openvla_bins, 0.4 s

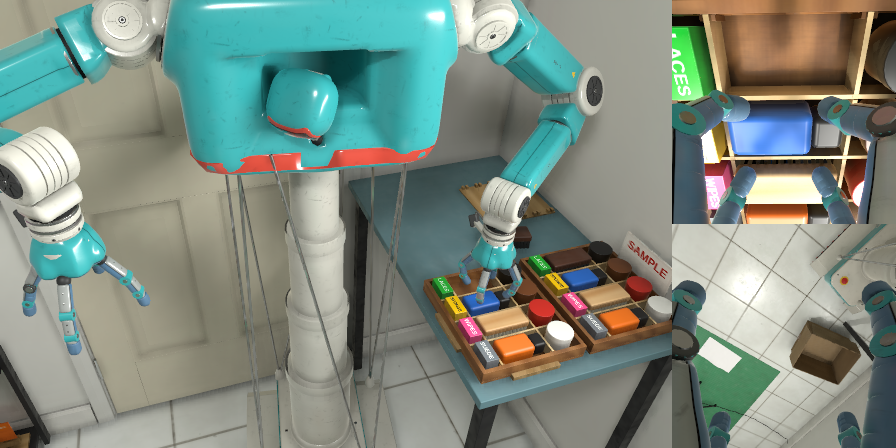R -330 105 745, 0 79 61, 99 -8 10, 126, tips 0 -73 123, 72 0 123, 0 72 123, -72 0 123. L 307 127 1145, 0 80 60, 48 -53 70, 66, tips 0 39 122, 39 0 122, 0 -40 123, -40 0 123. Base. Camera 864, 0 -79 -61

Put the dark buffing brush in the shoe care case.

128 128 128 128 128 128 255 128 128 128 128 128 128 128 128 128 128 128 128 161 81 178 128 144 140 136 128 129 129 129 128 129 128 128 128 128 128 128 128 128 128
